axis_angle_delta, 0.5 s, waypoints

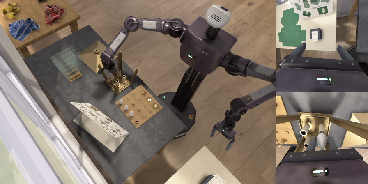R 406 -524 144, -19 0 -98, -2 -100 0, 40. L 450 424 398, 41 22 -88, -27 -90 -35, 110. Base. Camera 1126 221 1725, -40 -26 -88, -64 77 7

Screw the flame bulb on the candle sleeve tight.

right position: -0.1 -0.1 -0.2; rotation: 0.00 0.00 -1.00 55.1; gripper: 2.7
left position: 0.0 0.0 0.0; rotation: -0.86 0.51 0.04 0.1
base: 0.0 0.0 0.0
